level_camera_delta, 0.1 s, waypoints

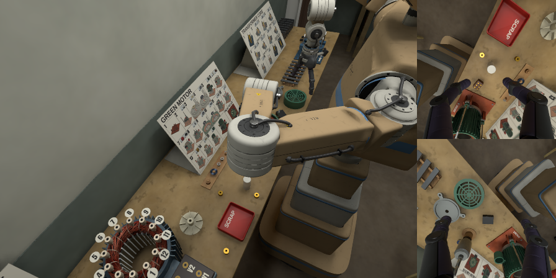R 360 682 892, 0 100 1, 27 1 -96, 126, tips 0 -75 146, 0 74 147. L 94 693 470, 0 100 -1, -100 0 -4, 60, tips 0 39 146, 0 -38 147. Base. Camera 862, -7 76 65, 100 9 0

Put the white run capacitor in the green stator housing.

R500500500 L490542504500500500501t500500500i500500500 B500500500
